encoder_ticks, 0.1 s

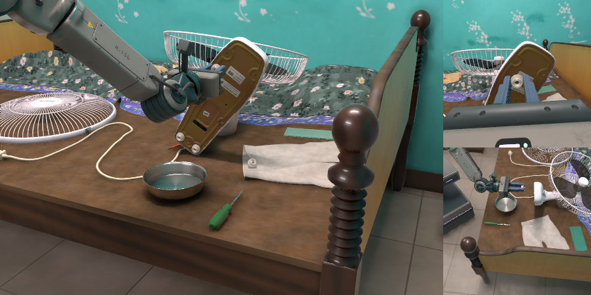R joints -32 41 -15 96 -29 -57 -150, 724 356 752, 70 71 4, 71 -70 -1, 22. Torso joints 157. Camera 390 -649 1007, 30 87 -39, 94 -33 -2
1681,2520,1873,3140,1719,1401,336,22,157

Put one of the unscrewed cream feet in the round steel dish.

1655,2456,1857,3246,1690,1506,347,17,157
